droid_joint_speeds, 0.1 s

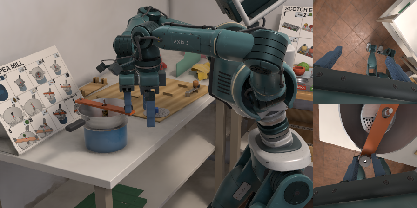R joints 108 21 -98 98 -73 86 79, 427 -37 1022, 0 0 -100, -6 -100 0, 33. L joints -20 127 37 108 127 -90 37, 382 303 1136, 0 0 -100, 0 -100 0, 110. Torso joints 380. Base. Camera 469 1555 1658, -8 -93 -37, -100 9 -3

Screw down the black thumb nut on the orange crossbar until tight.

[-0.15, 0.01, 0.19, 0.00, -0.13, 0.15, -2.10, 0.70, 0.00, 0.00, 0.00, 0.00, 0.00, 0.00, 0.00, 0.00, 0.000, 0.000, 0.000, 0.00]
